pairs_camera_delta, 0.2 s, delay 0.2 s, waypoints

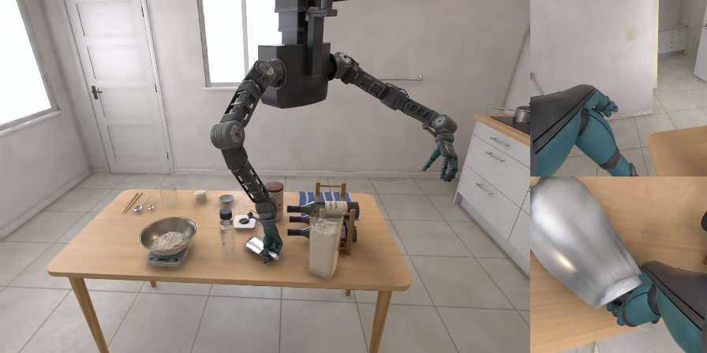R 7 343 1266, -26 81 -53, 61 56 56, 0, tips 17 51 121, 26 53 127, 5 40 119, -10 43 55. L 674 -15 1228, -40 89 22, -13 -30 94, 96, tips 15 12 123, 21 -106 124, 4 -106 125, -13 -107 122. Base. Camera 889, -2 -90 -44

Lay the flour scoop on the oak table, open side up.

R: position x=+0 y=+0 z=+0 rotation rx=-0.3 ry=+0.1 rz=-0.2 grip=+13 thumb thumb_x=-1 thumb_y=-22 thumb_z=+2 index index_x=-3 index_y=+13 index_z=-2 middle middle_x=+0 middle_y=+18 middle_z=+4 ring ring_x=+0 ring_y=-2 ring_z=+5 | L: position x=+0 y=+0 z=+0 rotation rx=+0.1 ry=+0.0 rz=+0.0 | base forward=+0 left=+0 turn_left=+0.0
